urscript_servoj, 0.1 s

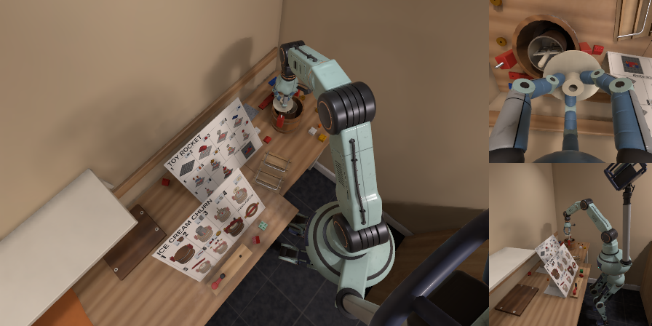R joints 54 33 81 7 62 -103, 332 -461 1017, 1 0 -100, 70 72 0, 24, tips 0 -17 146, 20 12 146, -17 10 146. Torso joints 280. Base. Camera 246 181 1861, 16 -34 -93, -94 -34 -4
servoj([0.9454, 0.5785, 1.4077, 0.1279, 1.0746, -1.8024])
rq_move(213)
set_thumb([0.000, -0.017, 0.146])
set_index([0.020, 0.012, 0.146])
set_middle([-0.017, 0.010, 0.146])
set_torso([0.280])
set_base([0.000, 0.000, 0.0000])

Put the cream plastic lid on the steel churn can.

servoj([0.9604, 0.5932, 1.3877, 0.1308, 1.0802, -1.8181])
rq_move(239)
set_thumb([0.000, -0.004, 0.140])
set_index([0.003, 0.002, 0.138])
set_middle([-0.001, 0.001, 0.138])
set_base([0.000, 0.000, -0.0002])
